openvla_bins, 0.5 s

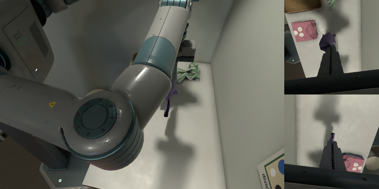R 102 -37 593, 8 68 73, -98 -9 19, 3. L 145 -259 668, 8 68 73, 98 9 -19, 2. Base. Camera 772, -1 -67 -74

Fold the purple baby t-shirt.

128 125 130 127 128 128 4 128 125 131 127 128 128 0 126 114 120
